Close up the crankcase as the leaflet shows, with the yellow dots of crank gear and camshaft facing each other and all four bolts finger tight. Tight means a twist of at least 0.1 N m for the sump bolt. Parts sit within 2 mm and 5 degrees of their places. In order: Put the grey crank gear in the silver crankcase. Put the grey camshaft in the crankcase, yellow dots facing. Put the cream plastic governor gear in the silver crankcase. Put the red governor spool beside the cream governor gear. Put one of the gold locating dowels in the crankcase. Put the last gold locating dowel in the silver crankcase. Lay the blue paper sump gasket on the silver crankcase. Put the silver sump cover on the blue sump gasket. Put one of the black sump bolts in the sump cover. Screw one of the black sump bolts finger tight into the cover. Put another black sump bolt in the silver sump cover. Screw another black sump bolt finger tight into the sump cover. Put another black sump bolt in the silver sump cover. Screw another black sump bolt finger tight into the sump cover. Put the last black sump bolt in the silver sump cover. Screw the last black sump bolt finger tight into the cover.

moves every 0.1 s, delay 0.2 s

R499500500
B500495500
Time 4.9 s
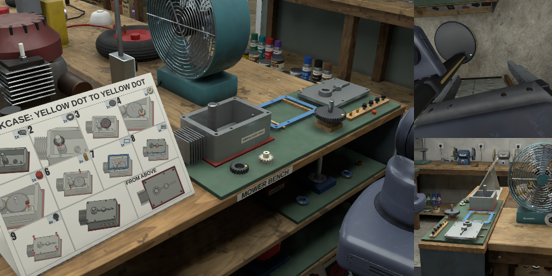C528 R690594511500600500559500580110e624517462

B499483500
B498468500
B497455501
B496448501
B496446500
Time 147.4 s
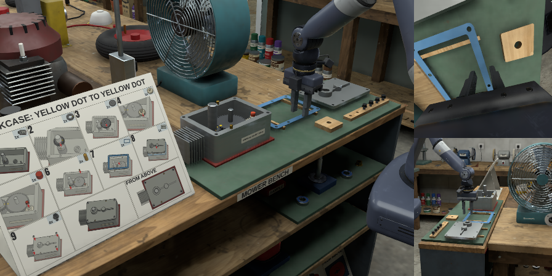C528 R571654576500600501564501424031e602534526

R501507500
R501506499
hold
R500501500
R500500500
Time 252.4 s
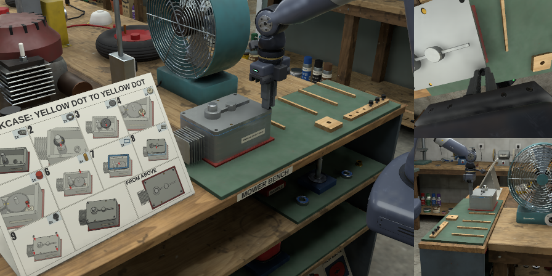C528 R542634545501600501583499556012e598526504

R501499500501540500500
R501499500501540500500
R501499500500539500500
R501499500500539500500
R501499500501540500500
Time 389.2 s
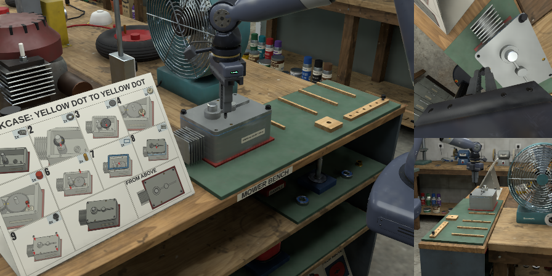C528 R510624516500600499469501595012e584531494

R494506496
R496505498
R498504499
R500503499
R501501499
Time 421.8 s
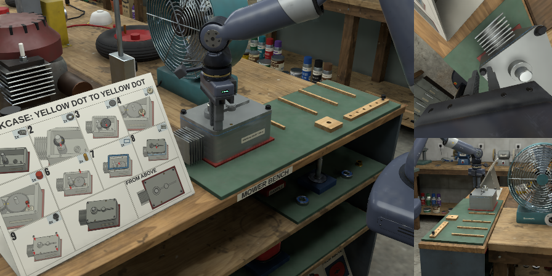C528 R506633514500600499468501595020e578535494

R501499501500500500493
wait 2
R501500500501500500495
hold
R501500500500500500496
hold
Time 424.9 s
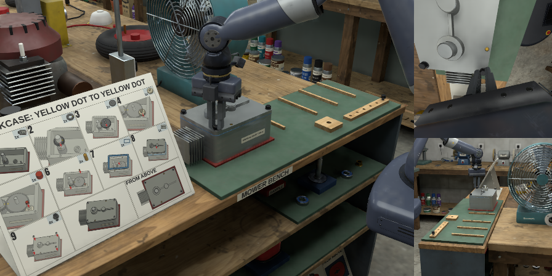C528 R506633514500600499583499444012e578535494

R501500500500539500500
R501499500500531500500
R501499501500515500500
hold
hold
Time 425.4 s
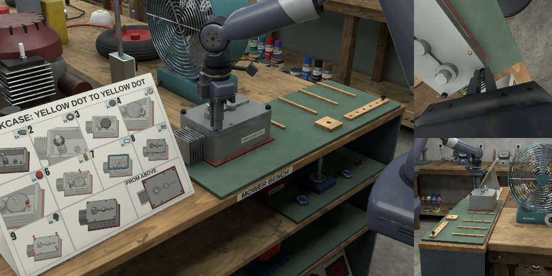C528 R506633514500600499532499405012e578535494

R501499500500500500514
R501499500500500500508
hold
hold
hold
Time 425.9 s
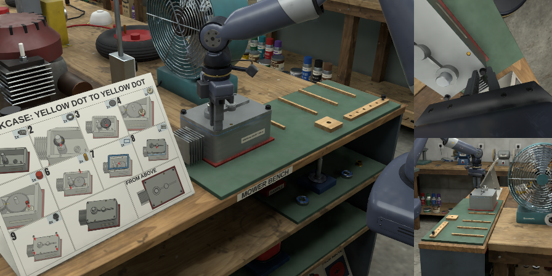C528 R506633514500600499531499405020e578535494

R501500500500487500500
R502499500500463500500
R502499500500446501500
R501499500500441501500
R501499501500441500500
R501499500500441500500
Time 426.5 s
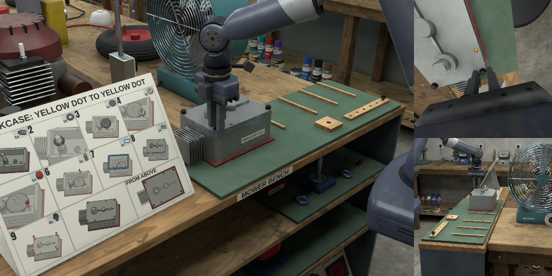C528 R506633514500600499579500439020e578535494

R501500500500440500500
R501499500500440500500
R501499500500441500500
R501499500499440500500
R502499500499440500500
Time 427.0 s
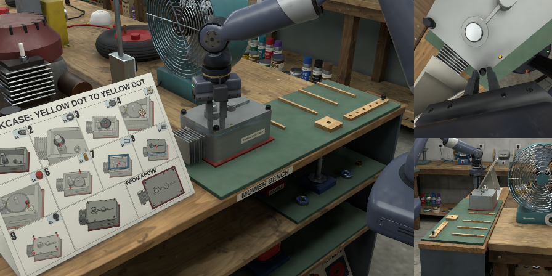C528 R506633514501600500590499544020e578535494

R502499501500441501500
R501499501500440501500
R501500500500441500500
R501500500500454500500
R501499500500478500500
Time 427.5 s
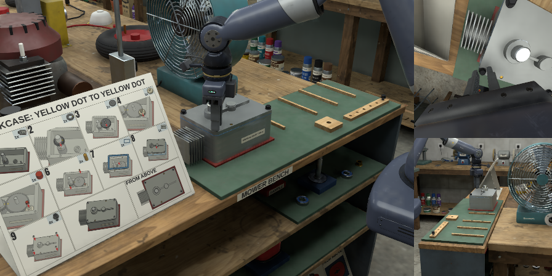C528 R506633514500600500499500600020e578535494

R501499500500494500500
hold
hold
hold
R501499500500500500493
hold
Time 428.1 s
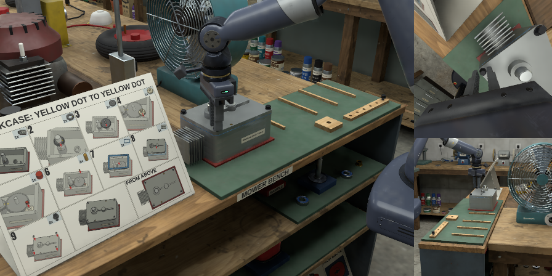C528 R506634514500600500469500595020e578535494

R501499500500500500494
R501499500500500501495
hold
R501499500500500500496
hold
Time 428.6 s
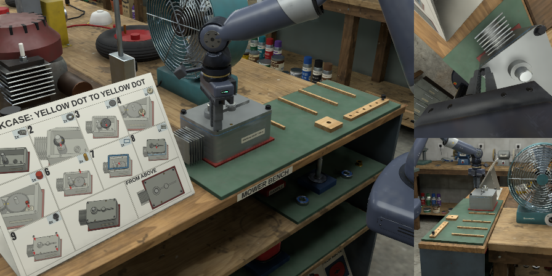C528 R506633514500600500468500595012e578535494

hold
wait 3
R501499500500509500500
R501499500500525500500
R501499500500536500500
R501499500500539500500
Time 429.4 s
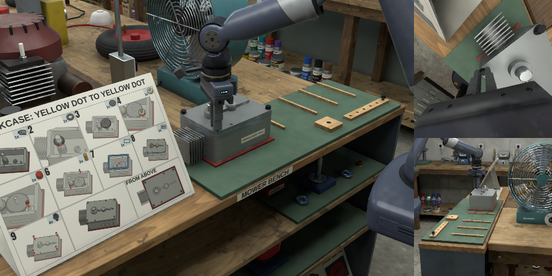C528 R506633514500600500478500598012e578535494

R501499500500540500500
R501499500500540500500
R501499500500540500500
R502499500500540500500
R502499500500540500500
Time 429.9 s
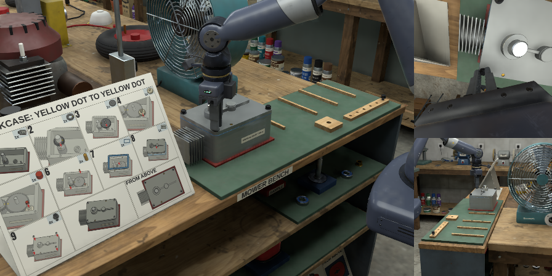C528 R506634514501600500550500587012e578535494

R502499500500540500500
R501499500500539500500
R501499500500539500500
R501499500500540500500
R501499500500540500500
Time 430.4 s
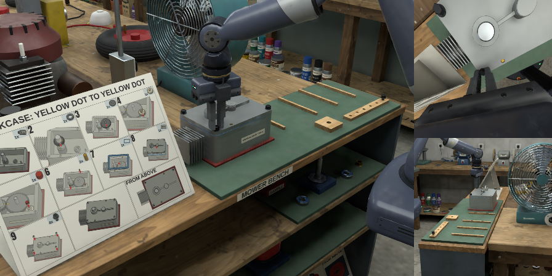C528 R506634514501600500595500530012e578535494

R502499500500540500500
R502499500500540500500
R501499500500540500500
R501499500500540500500
R501499500500539500500
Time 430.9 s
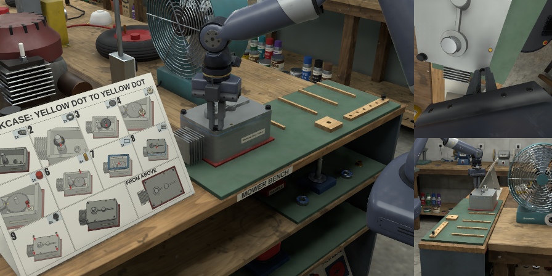C528 R506634514500600499590500457012e578535494

R501499500500539500500
R501499500500540500500
R501499500500531500500
R501499500500514500500
hold
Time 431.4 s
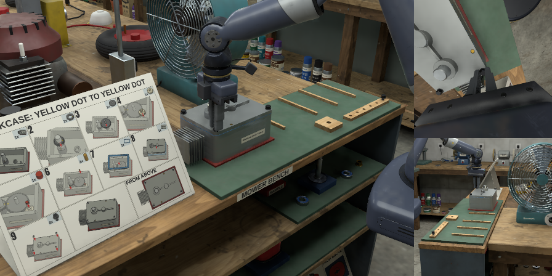C528 R506634514500600499538499407012e578535494

hold
R501499500500500500514
R501499500500500500508
hold
hold
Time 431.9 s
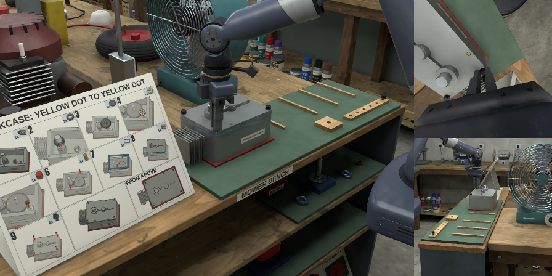C528 R506634514500600499532499405019e578535494

hold
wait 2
R501499500500487500500
R502499500500463500500
R502500500500446501500
R501499501500441501500
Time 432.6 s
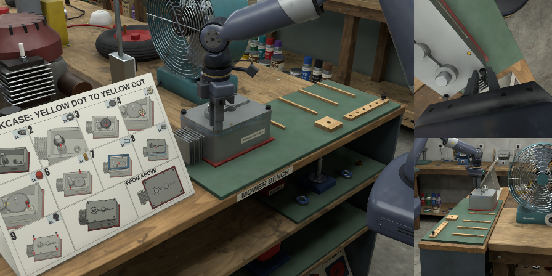C528 R506634514500600499546499411020e578535494

R501499501500440500500
R501499500500440500500
R501499500500441500500
R501499500500441500500
R501500500500440500500
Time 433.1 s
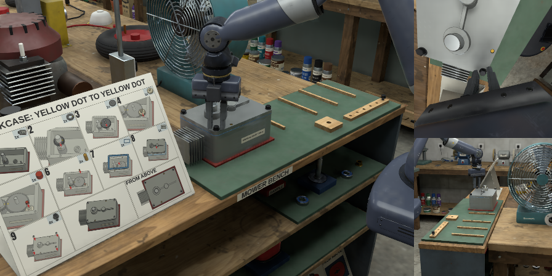C528 R506634514500600500600500501020e578535494

R501499500499441500500
R501499500499441500500
R501499500500440501500
R502499500500440501500
R502499501500440500500
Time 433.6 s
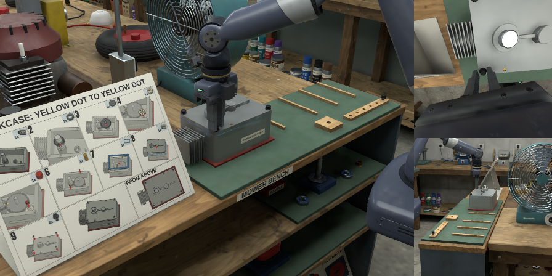C528 R506634514501600499543500590020e578535494

R501500501500454500500
R501500500500478500500
R501499500
hold
R501499500
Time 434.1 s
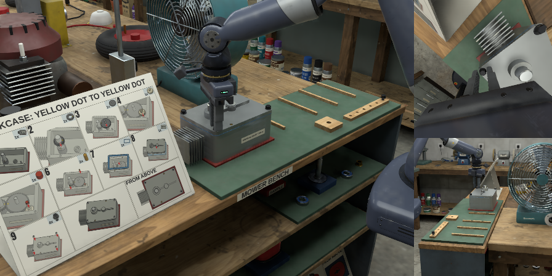C528 R507634514501600500468500595020e578535494

hold
hold
R501499500500500500493
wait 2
R501499500500500501495
hold
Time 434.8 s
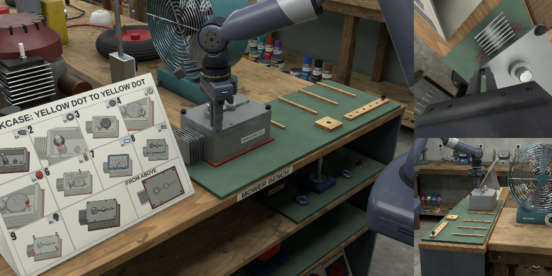C528 R506634514501600500469500595013e578535494

hold
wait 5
R501499500500509500500
R501499500500525500500
R501499500500536500500
R501499500500539500500
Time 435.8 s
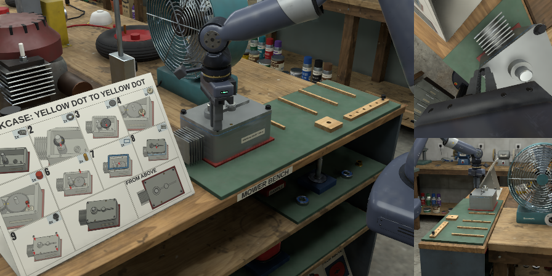C528 R506634514500600500479500598012e578535494

R501499500500539500500
R501499500500540500500
R501499500500540500500
R501499500500539500500
R501499500500539500500
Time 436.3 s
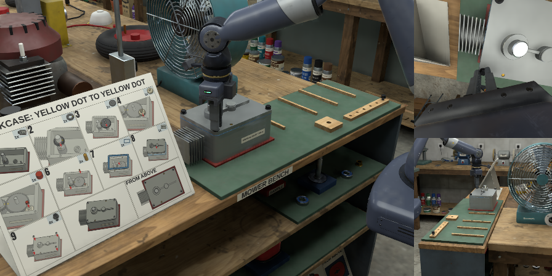C528 R506634514500600500550500587012e578535494

R501499500500540500500
R501499500500539500500
R501499500500540500500
R501499500500540500500
R501499500500540500500
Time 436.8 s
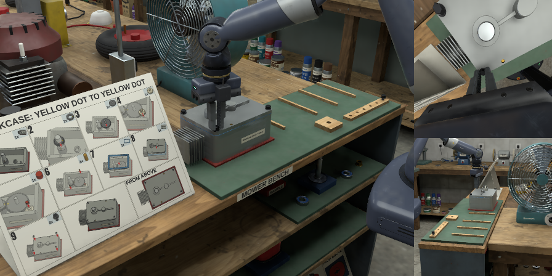C528 R506634514500600500595500530012e578535494

R501499500500539500500
R501499500500539500500
R501499500500540500500
R501499500500540500500
R501499500500539500500
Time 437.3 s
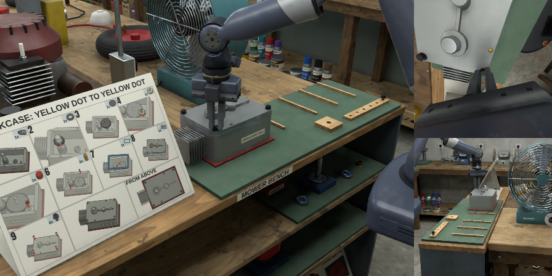C528 R506634514500600499590499457012e578535494

R501499500500539500500
R501499500500540500500
R501499500500531500500
R501499500500515500500
hold
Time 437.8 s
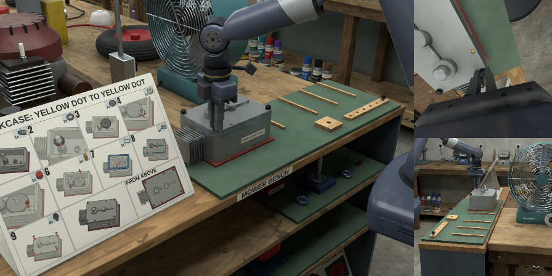C528 R506634514500600499538499408012e578535494

hold
R501499500500500500514
R501499500500500500508
hold
hold
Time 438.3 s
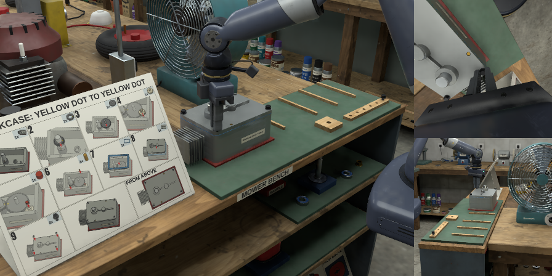C528 R506634514500600499531499405016e578535494

hold
hold
hold
hold
R501499500500487500500
